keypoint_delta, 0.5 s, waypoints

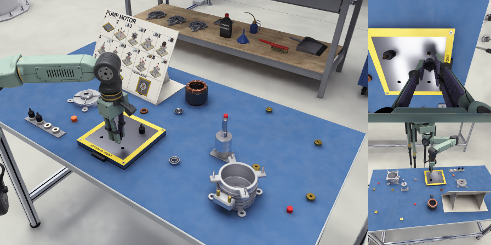R -219 719 878, 0 100 1, -57 0 -82, 20. Base. Camera 796, 0 61 79, 100 0 0

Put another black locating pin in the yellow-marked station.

R509511495498500494507501507 B500500500
